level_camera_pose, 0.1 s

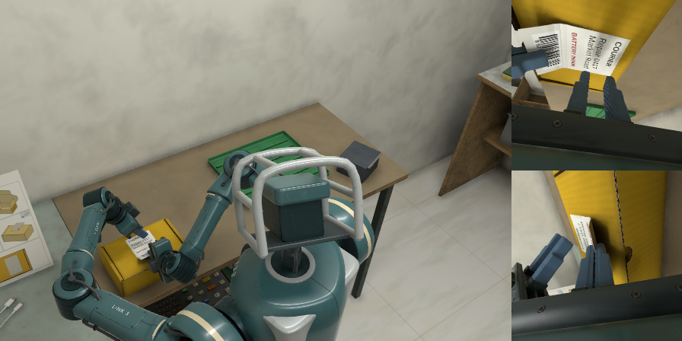R -232 1178 965, -48 56 67, 33 83 -45, 0. L -274 1158 1030, 39 87 30, -59 -2 81, 20. Base. Camera 1274, 3 66 75, 100 -5 0
R442794491452556567533583455000 L431789507539587530441498581020 B500500500

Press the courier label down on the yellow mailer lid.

L431793506540587530441499581020
